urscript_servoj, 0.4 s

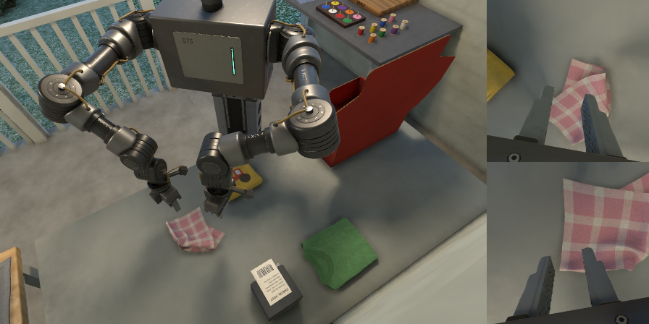R joints 96 9 -124 99 -50 -2 27, 498 -69 881, 5 11 -99, 47 87 12, 30. L joints 98 18 -110 102 -69 3 73, 510 123 955, 3 -4 -100, 98 -18 4, 30. Torso joints 783. Base. Camera 866 322 1777, -55 -18 -82, -25 97 -5
servoj([1.6798, 0.1566, -2.1639, 1.7302, -0.8720, -0.0293, 0.4723]) # right
rq_move(185) # right
servoj([1.7189, 0.3099, -1.9223, 1.7804, -1.2000, 0.0515, 1.2750]) # left
rq_move(186) # left
set_torso([0.783])
set_base([0.000, 0.000, 0.0000])

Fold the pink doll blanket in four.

servoj([1.6952, 0.1340, -2.1849, 1.7255, -0.8588, 0.0055, 0.2796]) # right
servoj([1.7244, 0.3559, -1.9074, 1.8481, -1.2075, 0.0264, 1.3646]) # left
set_base([0.000, 0.000, 0.0001])
